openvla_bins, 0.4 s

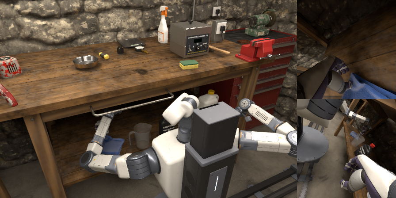R 467 209 1338, 3 86 51, -100 -2 9, 30, tips 15 24 125, 21 70 126, 4 69 125, -13 70 121, -28 72 109. L -309 234 1546, 4 88 48, 69 32 -65, 30, tips 15 -25 125, 21 -69 125, 4 -69 126, -12 -70 122, -28 -71 110. Base. Camera 1477, -2 -87 -50

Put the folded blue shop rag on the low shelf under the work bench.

128 128 128 128 128 128 80 128 128 128 128 128 128 128 128 128 128 128 128 128 128 128 146 129 123 130 165 150 53 128 124 128 128 131 128 128 130 128 128 129 128 128 129 128 128 128 128
